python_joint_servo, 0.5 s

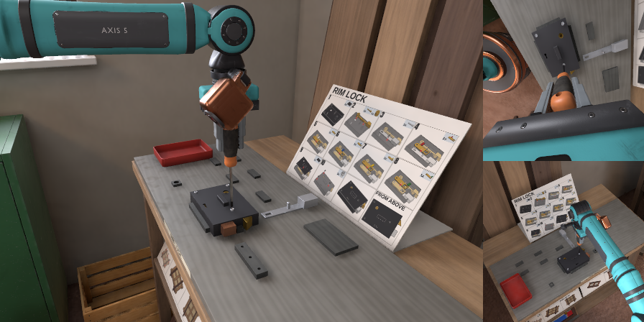R joints 6 6 85 0 88 89, 715 -74 214, 1 0 -100, 100 -9 1, 33. Camera 464 -708 478, 37 84 -41, 92 -40 0
arm.servo_j([0.113, 0.100, 1.492, -0.002, 1.540, 1.548])
arm.gripper.move(0.033)

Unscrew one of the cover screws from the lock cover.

arm.servo_j([0.113, 0.107, 1.495, -0.001, 1.538, 1.856])
arm.gripper.move(0.023)
